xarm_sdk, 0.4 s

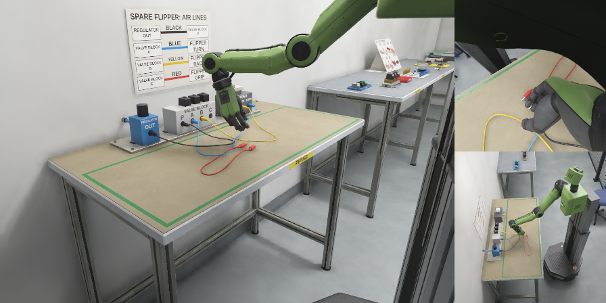R 492 -182 934, -28 -59 -76, -26 81 -53, 23, tips 15 28 125, 24 66 125, 6 66 125, -10 40 66. Base. Camera 146 821 1245, 35 -86 -37, -93 -38 -1
arm.set_servo_cartesian([491.9, -181.8, 934.2, -145.2, -22.2, -176.6])
arm.set_gripper_position(207)
arm.move_thumb(15.1, 27.8, 124.6)
arm.move_index(23.7, 66.3, 125.1)
arm.move_middle(6.4, 66.0, 125.2)
arm.move_ring(-9.9, 40.0, 66.1)
base.move(0.0, 0.0, 0.0)

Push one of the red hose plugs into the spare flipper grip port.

arm.set_servo_cartesian([482.1, -158.6, 919.8, -159.0, -25.9, -149.6])
arm.set_gripper_position(210)
arm.move_thumb(15.0, 27.8, 124.6)
arm.move_index(23.6, 66.1, 125.1)
arm.move_middle(6.3, 65.9, 125.2)
arm.move_ring(-9.9, 40.5, 65.3)
